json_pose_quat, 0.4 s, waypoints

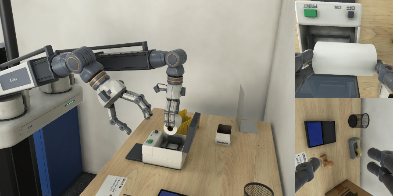R 668 -290 282, 71 0 -71, 71 0 71, 70, tips 0 -44 145, 12 43 147, -12 43 147. L 706 16 170, -1 0 -100, 1 100 0, 85, tips 0 52 146, 12 -49 147, -12 -50 147. Camera 937 -991 632, -30 89 -34, 95 32 0
{"right": {"position": [0.668, -0.290, 0.282], "rotation": [0.270, 0.653, 0.654, 0.272], "gripper": 0.070, "thumb": [0.000, -0.044, 0.145], "index": [0.012, 0.043, 0.147], "middle": [-0.012, 0.043, 0.147]}, "left": {"position": [0.706, 0.016, 0.170], "rotation": [0.004, -0.006, -1.000, 0.002], "gripper": 0.085, "thumb": [0.000, 0.052, 0.146], "index": [0.012, -0.049, 0.147], "middle": [-0.012, -0.050, 0.147]}}

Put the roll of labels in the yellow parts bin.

{"right": {"position": [0.667, -0.290, 0.283], "gripper": 0.069, "thumb": [0.000, -0.044, 0.146]}, "left": {"position": [0.703, 0.178, 0.175], "rotation": [0.005, -0.145, -0.989, 0.001], "gripper": 0.070, "thumb": [0.000, 0.032, 0.145], "index": [0.012, -0.034, 0.146], "middle": [-0.012, -0.034, 0.146]}}
